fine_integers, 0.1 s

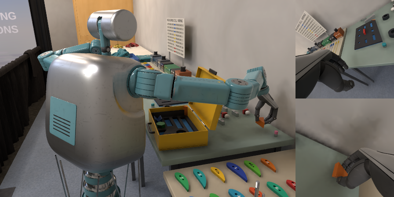R 594 -481 854, -15 23 -96, 53 -80 -28, 20, tips 14 28 124, 22 65 125, 4 61 125. L 425 331 983, 0 0 -100, -100 -1 0, 36, tips 15 -21 124, 21 -72 125, 4 -72 125. Base. Camera -534 -801 1347, 70 64 -33, 66 -75 -5
59430,-48060,85415,-27498,-8290,1183,1960,1431,2838,12403,2167,6450,12539,411,6144,12498,42544,33148,98337,-22273,22150,-22,3596,1485,-2123,12436,2136,-7211,12542,441,-7228,12486,0,0,0

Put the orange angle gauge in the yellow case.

59645,-47770,89816,-27486,-8304,1193,467,1671,4903,11753,1994,5042,12051,486,5507,12252,42536,33153,98335,-22274,22151,-23,3612,1501,-2088,12438,2140,-7215,12540,444,-7233,12482,-9,-6,0
